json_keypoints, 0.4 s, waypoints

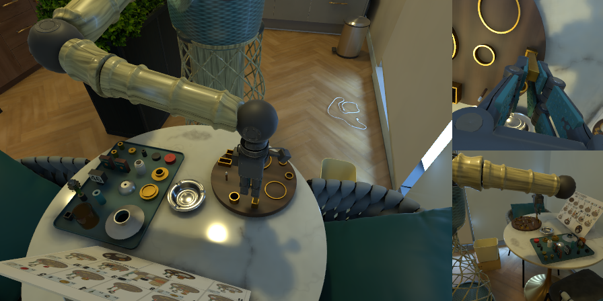R 780 -89 856, -1 0 -100, 88 -47 0, 11. Camera 1169 -229 1431, -68 13 -72, 22 98 -3
{"arm": {"points": [780.7, -88.1, 976.0, 766.1, -81.2, 856.1, 793.7, -96.1, 856.0]}}

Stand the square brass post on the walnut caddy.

{"arm": {"points": [781.2, -88.8, 975.7, 759.6, -77.9, 855.9, 800.6, -100.0, 855.6]}}
